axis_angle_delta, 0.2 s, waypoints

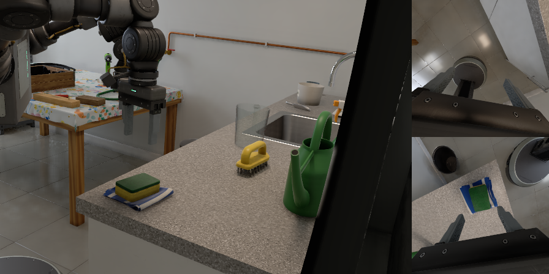R 448 -518 157, 0 0 -100, -56 83 0, 74. L 452 -71 99, 0 0 -100, 0 -100 0, 110. Camera 324 -1377 437, 30 90 -30, 95 -29 9

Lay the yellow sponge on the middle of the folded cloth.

done
